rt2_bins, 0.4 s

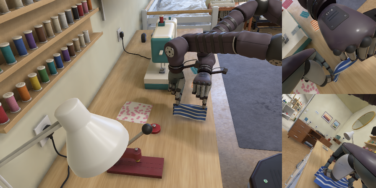R 602 24 76, 7 54 -84, 10 83 54, 0, tips 15 33 140, 16 47 142, 7 38 66, -9 36 58, -23 35 52. L 715 9 77, 7 54 -84, 11 83 54, 0, tips 14 -34 140, 15 -47 142, 7 -38 66, -9 -36 58, -23 -35 52. Camera 677 841 674, 20 -81 -55, -98 -19 -8

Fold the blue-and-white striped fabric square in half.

0 124 99 117 128 128 128 255 128 128 128 128 128 128 128 128 128 128 128 128 128 128 128 124 98 116 128 128 128 254 128 128 128 128 128 128 128 128 128 128 128 128 128 128 128
